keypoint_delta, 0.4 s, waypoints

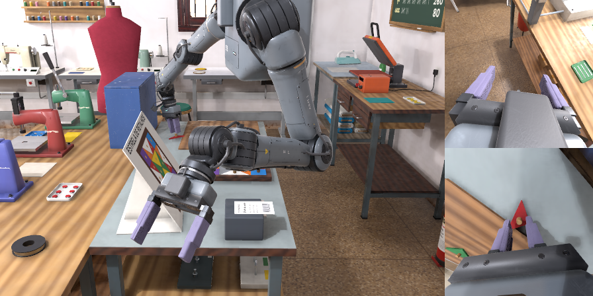R -236 608 1929, 17 98 -9, -72 19 67, 30. L -105 394 600, -40 64 -65, -86 0 52, 94. Base. Camera 1489, 0 34 94, 100 0 0

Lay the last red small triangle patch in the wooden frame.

R502514499501500500501500499 L500500499 B500500500
